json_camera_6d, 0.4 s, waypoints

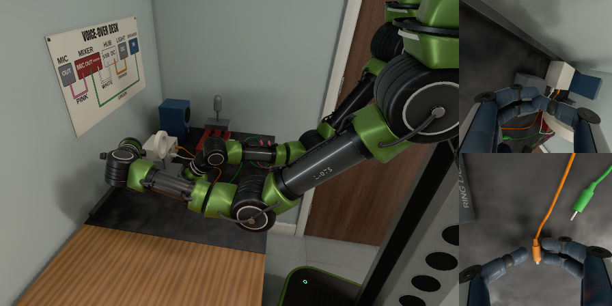R -120 177 979, -2 83 56, 100 4 -3, 19, tips 0 -19 129, 12 17 131, -12 17 131. L -306 34 911, -14 28 95, -6 -96 28, 0, tips 0 4 127, 12 -4 129, -12 -4 130. Base. Camera 688, 2 -84 -54
{"right": {"position": [-0.120, 0.177, 0.979], "rotation": [0.047, -0.556, 0.830, 0.999, 0.040, -0.030], "gripper": 0.019, "thumb": [0.000, -0.019, 0.129], "index": [0.012, 0.017, 0.131], "middle": [-0.012, 0.017, 0.131]}, "left": {"position": [-0.306, 0.034, 0.911], "rotation": [-0.989, 0.022, -0.149, -0.064, -0.959, 0.278], "gripper": 0.000, "thumb": [0.000, 0.004, 0.127], "index": [0.012, -0.004, 0.129], "middle": [-0.012, -0.004, 0.130]}, "base": [0.000, 0.000, 0.000]}

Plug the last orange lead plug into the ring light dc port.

{"right": {"position": [-0.121, 0.188, 0.985], "rotation": [0.047, -0.555, 0.831, 0.999, 0.043, -0.028], "gripper": 0.018, "thumb": [0.000, -0.018, 0.130], "index": [0.012, 0.016, 0.130], "middle": [-0.012, 0.016, 0.130]}, "left": {"position": [-0.306, 0.033, 0.911], "rotation": [-0.989, 0.022, -0.149, -0.063, -0.959, 0.278], "gripper": 0.000, "thumb": [0.000, 0.001, 0.125], "index": [0.012, -0.002, 0.128], "middle": [-0.012, -0.002, 0.128]}, "base": [0.000, 0.000, 0.000]}
